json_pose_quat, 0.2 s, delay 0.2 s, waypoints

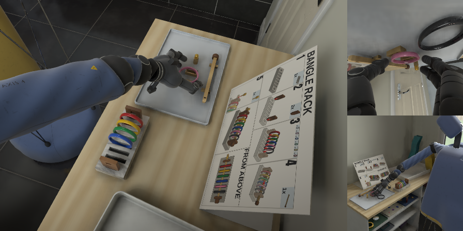R 790 69 38, 37 70 -62, -83 55 13, 82, tips 0 -53 177, 15 51 178, -15 51 178. Base. Camera 900 -469 678, -13 48 -86, 93 36 6
{"arm": {"position": [0.790, 0.069, 0.038], "rotation": [0.355, -0.399, 0.806, 0.256], "gripper": 0.082, "thumb": [0.000, -0.053, 0.177], "index": [0.015, 0.051, 0.178], "middle": [-0.015, 0.051, 0.178]}, "base": [0.000, 0.000, 0.000]}

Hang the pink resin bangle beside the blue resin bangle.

{"arm": {"position": [0.790, 0.069, 0.032], "rotation": [0.349, -0.403, 0.808, 0.252], "gripper": 0.076, "thumb": [0.000, -0.050, 0.177], "index": [0.015, 0.048, 0.178], "middle": [-0.015, 0.049, 0.178]}, "base": [0.000, 0.001, 0.000]}
